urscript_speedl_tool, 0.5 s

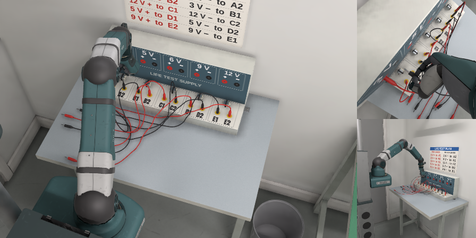R -219 1359 1136, -55 77 32, 74 63 -23, 0, tips 19 36 106, 19 55 108, 7 45 63. Base. Camera 1517, 0 83 55, 100 0 0

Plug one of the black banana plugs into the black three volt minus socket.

speedl(in_tool([0.012, 0.013, 0.018, 0.00, -0.01, 0.01]), a=5)
rq_move(254)
set_thumb([-0.001, -0.015, 0.009])
set_index([-0.004, 0.013, 0.009])
set_middle([0.000, 0.000, 0.000])
set_base([0.000, 0.000, 0.000])
